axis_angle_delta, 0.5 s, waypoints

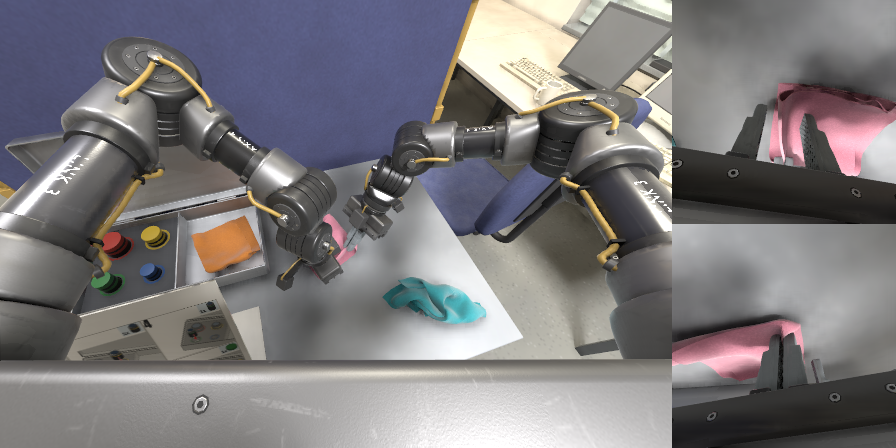R 439 -36 25, -33 41 -85, -77 -64 0, 2. L 380 21 26, 18 -15 -97, 83 55 8, 37. Base. Head 0 56. Camera 119 0 597, 56 0 -83, 0 -100 0

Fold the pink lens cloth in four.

right position: 0.0 -0.1 -0.7; rotation: -0.93 -0.24 -0.29 0.4; gripper: 0.0
left position: -0.1 0.0 -0.8; rotation: 0.56 -0.83 0.00 3.3; gripper: 5.3
base: 0.0 0.0 0.0
